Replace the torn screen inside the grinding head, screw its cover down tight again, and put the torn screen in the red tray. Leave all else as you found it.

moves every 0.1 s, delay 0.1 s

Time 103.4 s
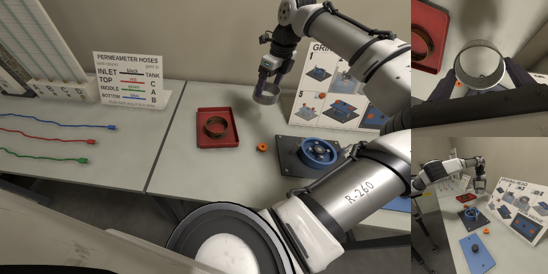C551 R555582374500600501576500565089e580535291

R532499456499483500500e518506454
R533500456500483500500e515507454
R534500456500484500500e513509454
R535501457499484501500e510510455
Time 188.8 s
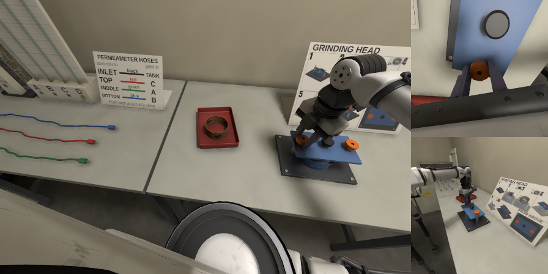C551 R575597331500600501527501404032e591541242

R500500500500559500500e502505501
R499500500500558500500
R499500500500550501500
R499500500500538501515
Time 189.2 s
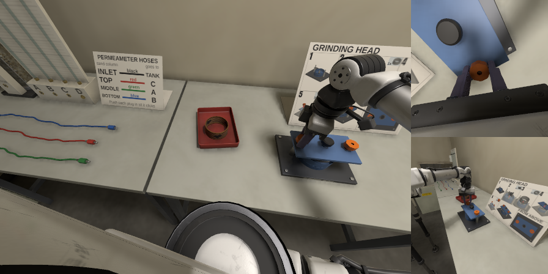C551 R575597331501600500440501420032e591540242

R500500500500522500514
hold
hold
hold
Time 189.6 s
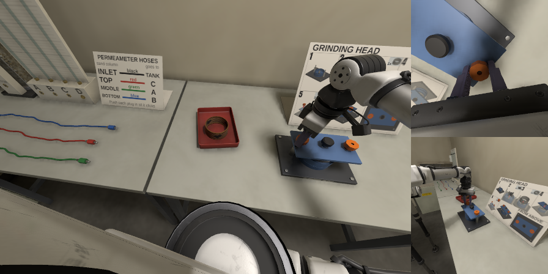C551 R575597332501600500426501433038e590539242

hold
R500500500500498500500
R500500500500486500500
R500501500500471500500e503509501
